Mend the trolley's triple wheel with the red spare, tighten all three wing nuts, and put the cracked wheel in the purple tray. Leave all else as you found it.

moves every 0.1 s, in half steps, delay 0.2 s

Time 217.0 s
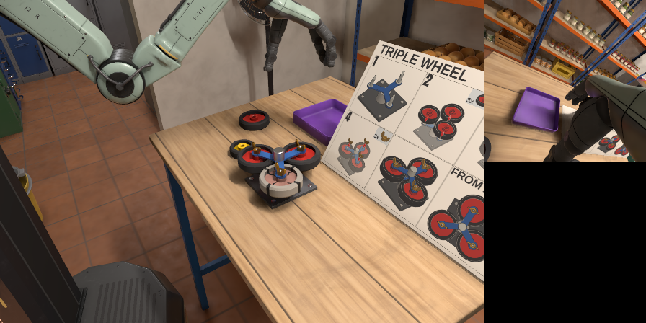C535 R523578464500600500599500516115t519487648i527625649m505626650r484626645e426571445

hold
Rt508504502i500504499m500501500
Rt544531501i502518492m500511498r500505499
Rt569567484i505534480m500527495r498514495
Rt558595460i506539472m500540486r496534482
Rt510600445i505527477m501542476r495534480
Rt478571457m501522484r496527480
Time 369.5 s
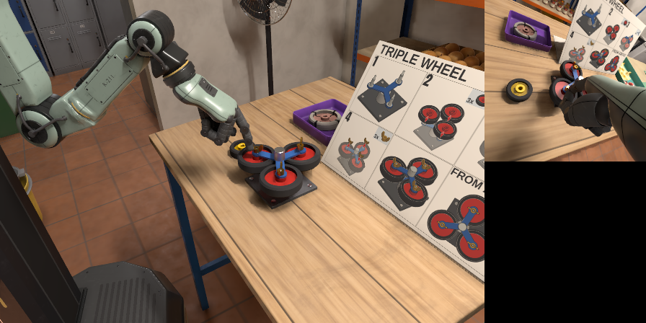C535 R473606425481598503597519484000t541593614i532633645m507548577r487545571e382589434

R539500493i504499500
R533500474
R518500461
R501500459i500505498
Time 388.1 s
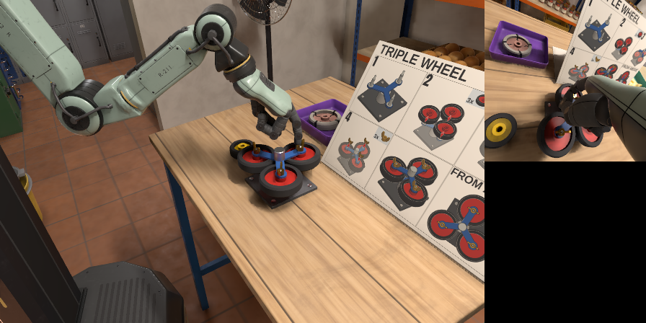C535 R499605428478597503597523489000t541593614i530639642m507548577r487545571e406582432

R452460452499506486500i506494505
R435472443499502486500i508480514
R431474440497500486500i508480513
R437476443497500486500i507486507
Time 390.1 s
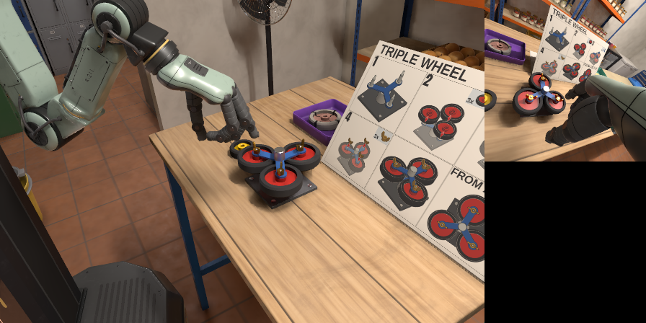C535 R477588405500600501599501485092t526504652i528624650m506607650r484588645e387587428

hold
Rm500502500
hold
hold
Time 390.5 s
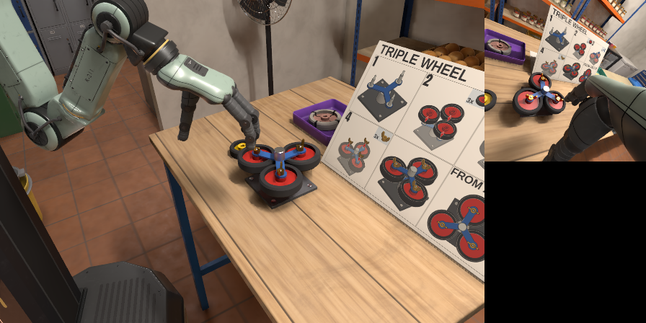C535 R477588405500600501599500485115t520487648i527620651m505625650r484626646e387587428

hold
hold
hold
hold
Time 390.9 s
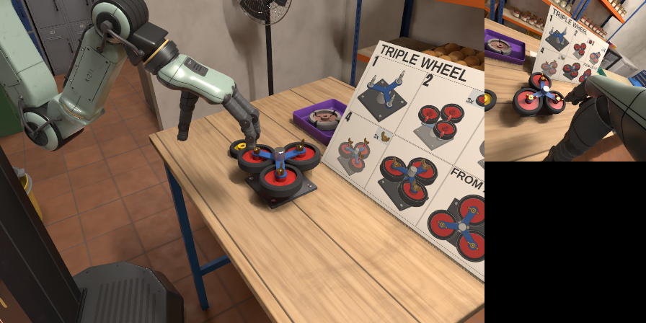C535 R477588405500600501599500485115t520487647i527620651m505626650r484626646e387587428

hold
hold
hold
hold
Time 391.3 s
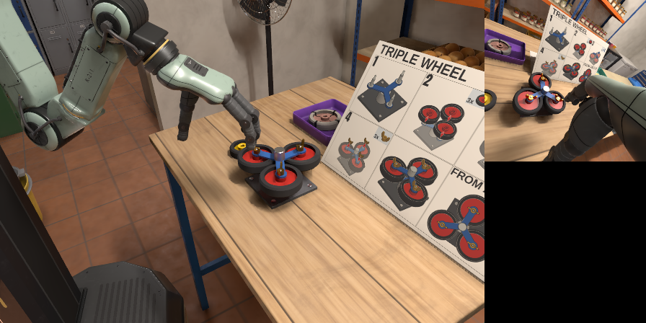C535 R477588405500600501599500485115t520487647i527620651m505626650r484626646e387587428

done
